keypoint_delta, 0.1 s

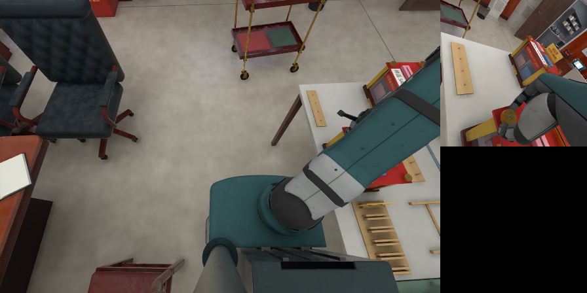R 556 712 400, 1 100 -1, 75 0 66, 17, tips 16 25 124, 15 69 125, 7 44 70. Base. Head 0 66. Camera 1716, 0 91 41, 100 0 0

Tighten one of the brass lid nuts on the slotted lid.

R500500500504500502497500496t487504500i513497500m500500500 B500500500
